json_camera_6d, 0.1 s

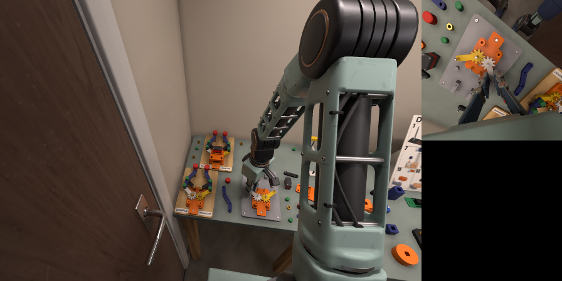R 156 187 780, 0 69 73, -74 49 -46, 13. Base. Camera 1537, 0 -69 -73
{"arm": {"position": [0.156, 0.187, 0.780], "rotation": [0.673, 0.536, -0.510, -0.740, 0.491, -0.461], "gripper": 0.013}, "base": [0.000, 0.000, 0.000]}

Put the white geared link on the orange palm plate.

{"arm": {"position": [0.156, 0.188, 0.781], "rotation": [0.667, 0.540, -0.514, -0.745, 0.486, -0.456], "gripper": 0.027}, "base": [0.000, 0.000, 0.000]}
